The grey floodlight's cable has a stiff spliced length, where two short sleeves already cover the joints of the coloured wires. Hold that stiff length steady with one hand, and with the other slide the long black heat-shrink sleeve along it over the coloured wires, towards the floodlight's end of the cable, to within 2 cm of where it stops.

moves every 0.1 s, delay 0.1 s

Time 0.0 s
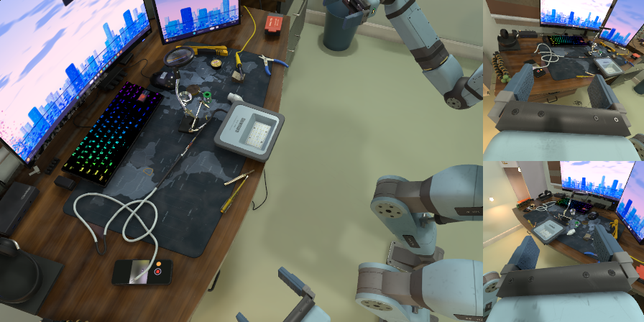C557 R562651472410507457457490590094e671705444 L505658283429510570570499571094e622682203

hold
R498499498 L496500505499501500500
R494497494502499499500 L489500513497503499500
R489494490503498499500 L481501524496506498500
R485491486504497499500 L473501534494509497500
R483490483505496498500 L469501539493510497500
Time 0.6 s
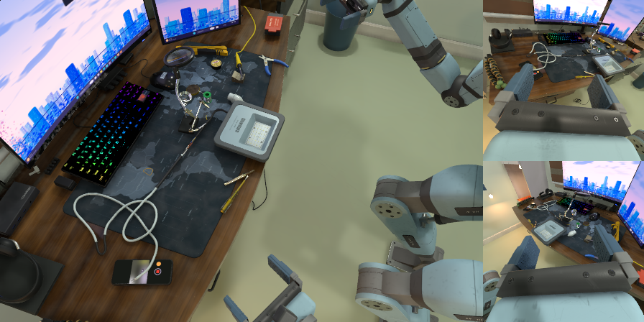C557 R559649468411509455455488588094e669704446 L499659291434515574575501566094e612682205

R483489483505496498500 L468501540492510497460
R484490484505496498500 L468500540492510496460
R484489484505496498500 L468500540492510496460
R483489483505497498500 L469501540492510497478
R483490483505497498500 L469501540493510497500
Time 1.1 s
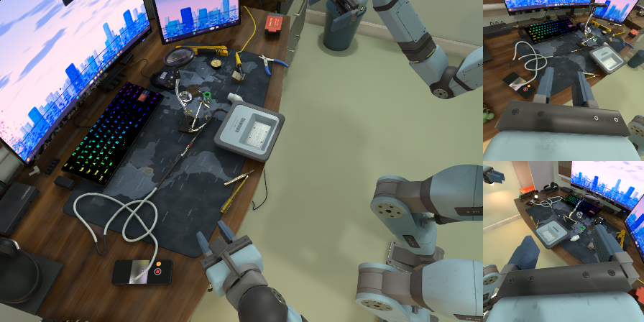C557 R549643459415517450448481583094e660701452 L481659314451530582586504550032e581678216

R483490483505496498500 L469502540493510497500e456493543
R483489484505496498500 L468502540492510497500e457490545
R483489484505496498500 L468502540492510497500e459486546
R483490483506497498500 L469502540492510497500
R484489483505497499500 L469502540492510497500
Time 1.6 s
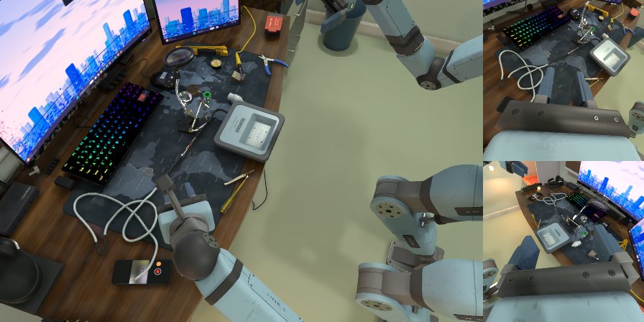C557 R539637449419526447441475577094e648696456 L463660336470545584595504532032e556672239

R484489484505496499500 L468502540493510497500
R483490484505496498500 L468504540493510497500
R483490484505496498500 L468505540492509497500
R485490485505497498500 L471505536493508497500
R487492487504498498500 L476504531494507498500
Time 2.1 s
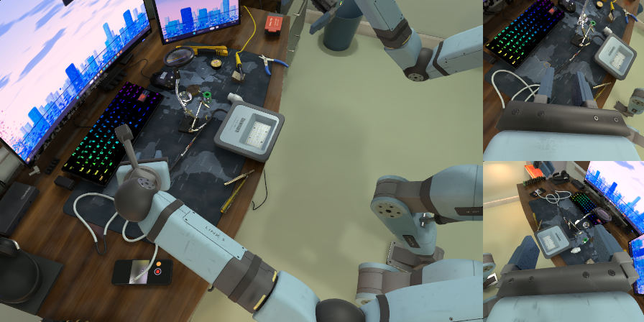C557 R530631440424534444435470570094e635689459 L445663357489558581599501512032e537656268

R490494489503498499500 L482504524496504499500
R493495492502498500500 L486504518
R496496496501499500500 L491504512
R498498499 L497502505500500500500
hold
